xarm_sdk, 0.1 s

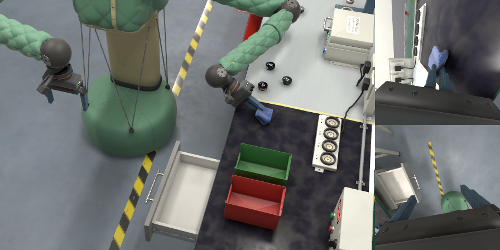R 810 156 1014, 0 0 -100, 0 -100 0, 110. L 443 742 791, 7 86 -51, -4 -51 -86, 8. Camera 1787 810 2172, -64 -17 -75, -27 96 1
right.set_servo_cartesian([810.2, 156.3, 1013.7, 179.9, 0.1, 0.0])
right.set_gripper_position(850)
left.set_servo_cartesian([443.3, 741.8, 791.3, -120.9, 0.0, -4.5])
left.set_gripper_position(63)

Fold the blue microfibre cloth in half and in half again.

right.set_servo_cartesian([810.0, 156.4, 1014.0, 179.9, 0.0, 0.0])
left.set_servo_cartesian([441.7, 721.7, 784.6, -127.9, -0.1, -4.5])
left.set_gripper_position(46)
